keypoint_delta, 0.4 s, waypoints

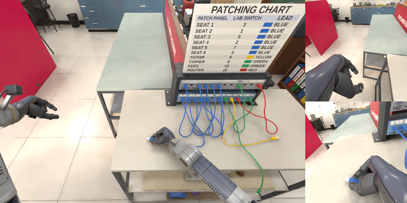R 4 661 362, -70 70 14, 19 -1 98, 2, tips 17 33 125, 16 56 127, 7 44 74, -10 40 65, -21 39 59. L -369 431 345, 45 85 28, 53 0 -85, 15, tips 15 -26 124, 15 -68 126, 6 -43 74, -10 -40 66, -21 -39 60. Base. Head 0 47. Camera 1493, 0 73 68, 100 0 0

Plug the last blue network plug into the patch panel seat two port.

R499495500501500503500500494t501531486i506468484m500500496r500500495l501500496 L500500500502500497497500504t500500500i500501500m500500500r499500500l500500500 B500501500 E499500
